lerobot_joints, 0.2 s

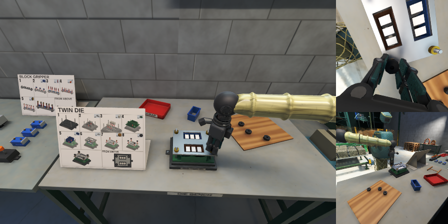R joints 111 58 69 131 -83 -81 -162, 551 -213 137, 0 0 -100, 79 -62 0, 30. Torso joints 638. Base. Camera 136 -2 659, 79 -1 -62, -1 -100 0
{"j1.pos": 111.0, "j2.pos": 58.3, "j3.pos": 69.1, "j4.pos": 131.0, "j5.pos": -83.5, "j6.pos": -80.9, "j7.pos": -161.6, "grip.pos": 27, "t1.pos": 637.8, "forward.pos": 0.0, "left.pos": 0.0, "turn_left.pos": 0.0}

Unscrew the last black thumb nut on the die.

{"j1.pos": 111.0, "j2.pos": 58.2, "j3.pos": 69.1, "j4.pos": 131.0, "j5.pos": -83.4, "j6.pos": -80.8, "j7.pos": -162.0, "grip.pos": 40, "t1.pos": 637.6, "forward.pos": 0.0, "left.pos": 0.0, "turn_left.pos": 0.0}
